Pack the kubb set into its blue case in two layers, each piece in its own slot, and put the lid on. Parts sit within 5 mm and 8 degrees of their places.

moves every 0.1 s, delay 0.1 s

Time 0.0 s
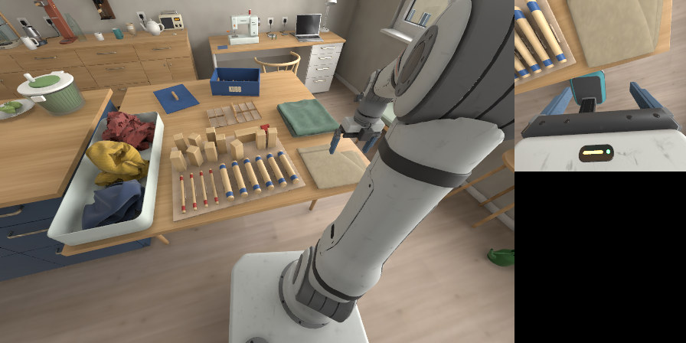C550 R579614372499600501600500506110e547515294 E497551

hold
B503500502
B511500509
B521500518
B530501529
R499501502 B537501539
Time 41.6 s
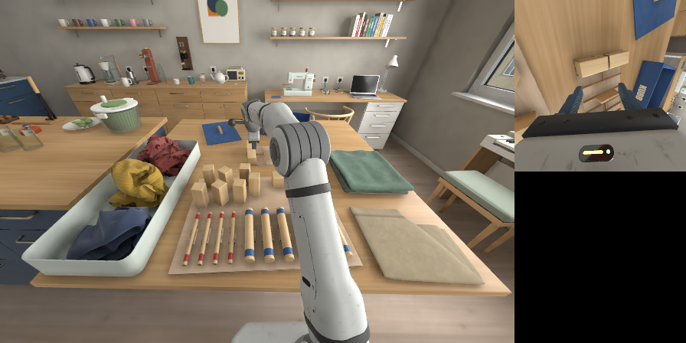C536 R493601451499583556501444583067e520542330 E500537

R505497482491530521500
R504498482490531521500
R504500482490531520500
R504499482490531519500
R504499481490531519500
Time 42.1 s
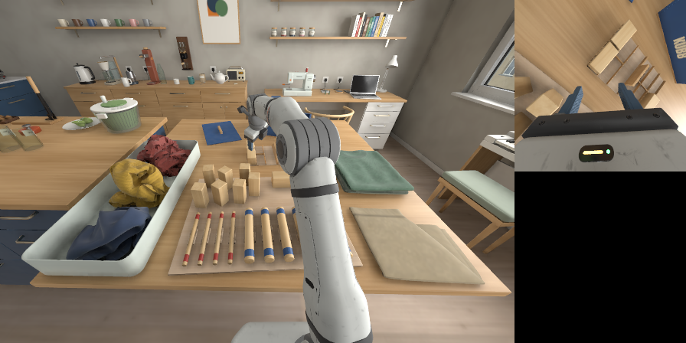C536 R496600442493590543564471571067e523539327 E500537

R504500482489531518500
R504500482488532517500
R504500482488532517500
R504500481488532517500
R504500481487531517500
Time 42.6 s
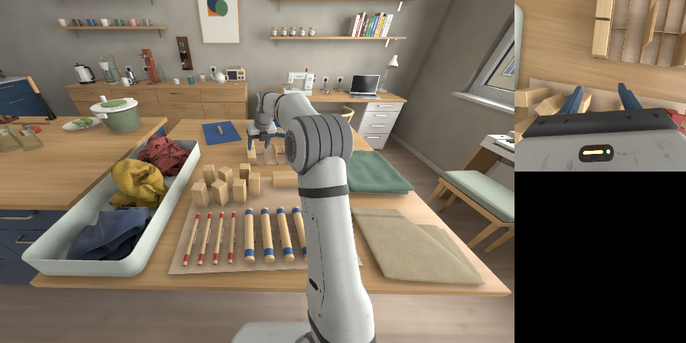C536 R498600432484594530597509523067e527536324 E500537

R504500481486531516500
R504500481485531515500
R504500480484531515500
R504500480484531515500
R504500479483531514500
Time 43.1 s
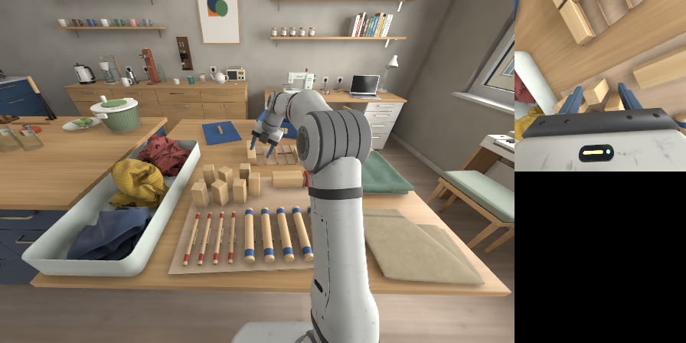C536 R500600422470594517585535461067e531533321 E500537

R504500478482531513500
R504500478481530513500
R504500477480530513500
R505501475479529513500
R505501473479528512500
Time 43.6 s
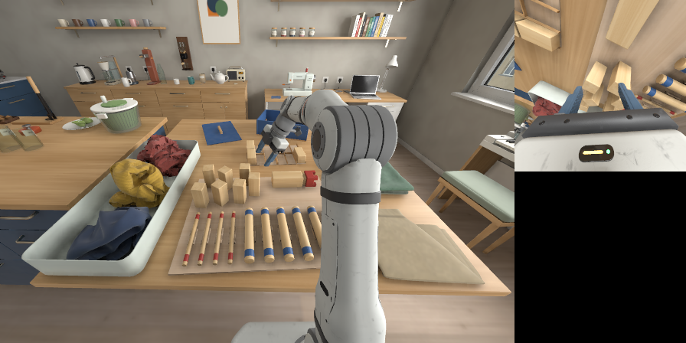C536 R502600410454588507539528412067e535529315 E500537

R504502475481524510500
R503503481485517508500
R502503488491510505500
R502501494496505502500
R500500497498502500500
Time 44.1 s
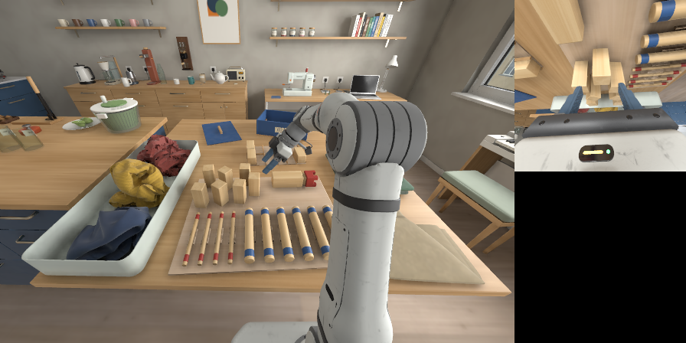C536 R505601399441581501500502400067e539527310 E500537

R500500500
hold
hold
hold
hold
R495514500
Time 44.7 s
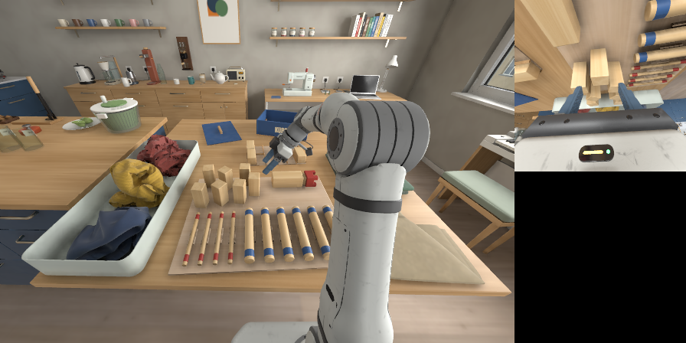C536 R505601399441581501498500400067e539526310 E500537

R490528501
R486534501
R486531501
R487524500
R489518500500500500460
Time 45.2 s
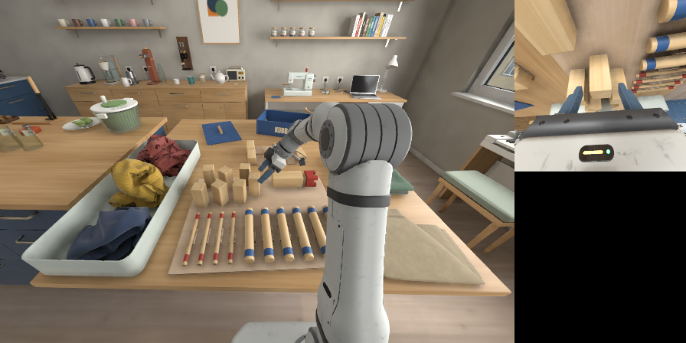C536 R500614399441581501499500400067e537529314 E500537

R493510500500500500460
R497504500500500500460
R499500500501500500460
R500499499501500500460
R500499500500500500490
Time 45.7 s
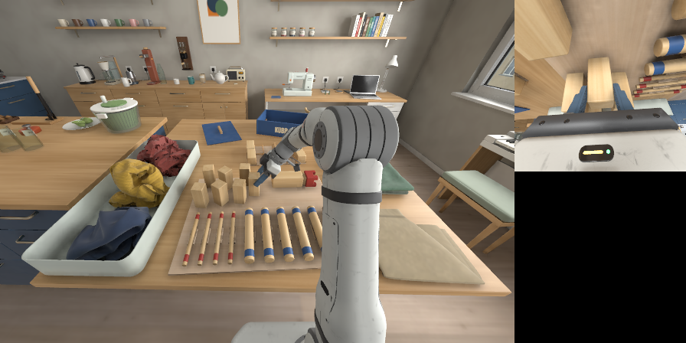C536 R496619399441581501499500400045e536530316 E500537

R500499500500500500490
R500500500500500500490
hold
hold
hold
R501482502503498500500
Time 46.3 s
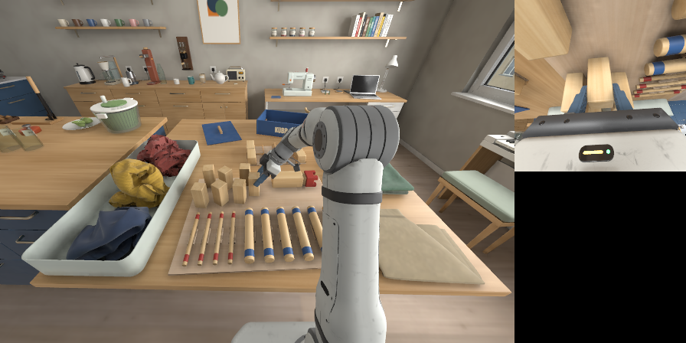C536 R496619399442581501499500400045e536530316 E500537

R504465506507496498500
R513457519514492495500
R521460534520488493500
R528471546523485491500
R531482550524484489500
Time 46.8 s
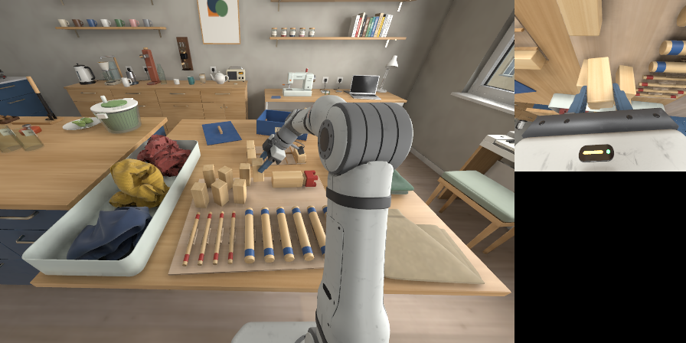C536 R501603407446584510511519402045e537528312 E500537

R532491551525484487500
R531496549525484486500
R530498547524484485500
R529499546523484484500
R529500546522484483500
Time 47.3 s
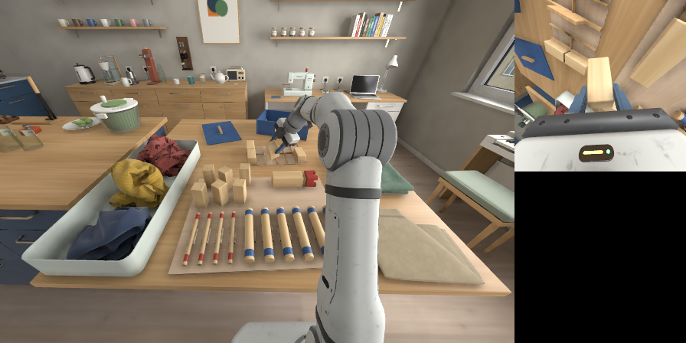C536 R517598434459584534546552428045e540534322 E500537

R529499545522484482500
R529500545521484480500
R529501545520485479500
R529504546519486478500
R530508547519486477500
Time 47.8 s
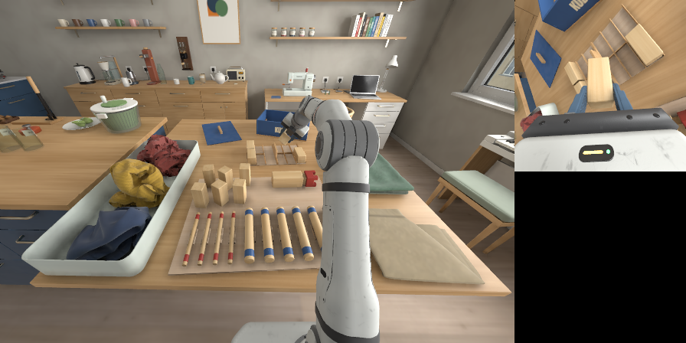C536 R532598459473578556580551468045e543542333 E500537

R531513548518487476500
R531519548517487476500
R529526546515489477500
R526530541513491479500
R518525529509494485500
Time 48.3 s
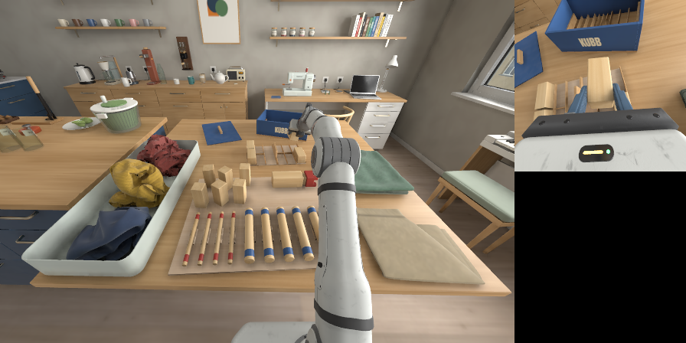C536 R548606484488565575599516501045e547560348 E500537

R511517516506497491500
R505508506
R502503502501499499500
R500501501
hold
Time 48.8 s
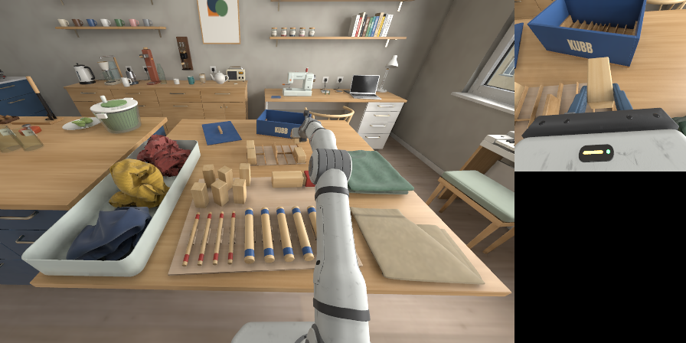C536 R553614493493559580600500508045e548570354 E500537

hold
hold
hold
R499510502501500496500
R498521504502500493500
R498528503501500492500
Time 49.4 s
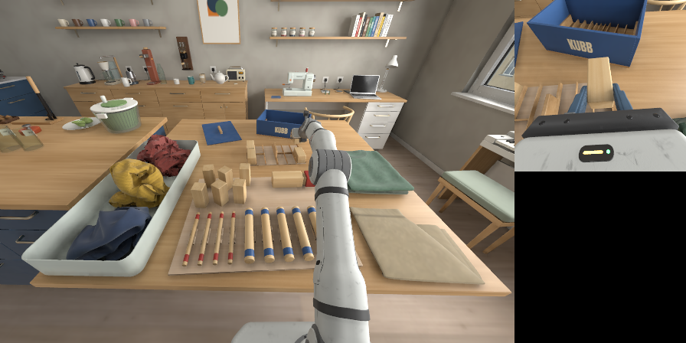C536 R553616493494559580600498509045e548571354 E500537

R500525501501500493500
R501518499501500495500
R500509499500500498500
R497502499
R496500499500500501500
